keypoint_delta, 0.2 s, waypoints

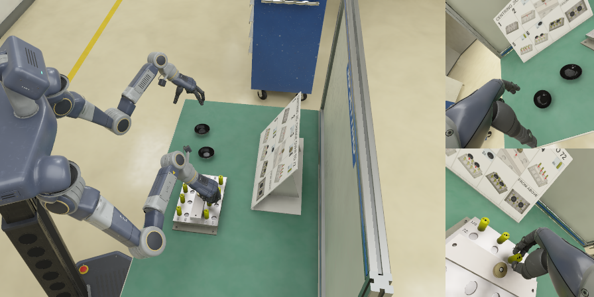R -76 1327 1008, 0 100 -1, 99 0 -15, 13, tips 15 32 125, 24 58 126, 6 60 126, -10 41 60, -22 40 54. L -172 1243 1477, 0 100 0, -100 0 3, 96, tips 15 12 123, 23 -106 124, 6 -106 125, -10 -40 66, -21 -39 60. Base. Camera 1394, -1 72 69, 100 2 0

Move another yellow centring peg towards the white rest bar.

R500483500488501503511501499t500494500i499509500m500507500r500500502l500500501 L500500501500500498500500500t500500500i499500500m500500500r500500500l500500501 B500500500
